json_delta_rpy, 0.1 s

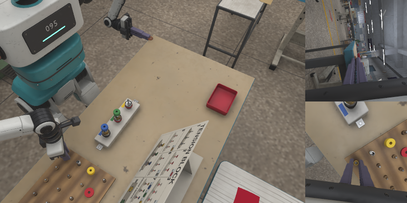R 349 -246 24, 0 0 -100, 80 -60 0, 18. L 188 508 -4, 100 8 0, 0 0 100, 4. Base. Camera 801 -361 915, -30 48 -83, 82 58 3

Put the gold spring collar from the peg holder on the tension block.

{"right": {"grip": 0.11}, "left": {"position": {"x": 0.4, "y": 0.1, "z": 1.5}, "grip": 0.00}}
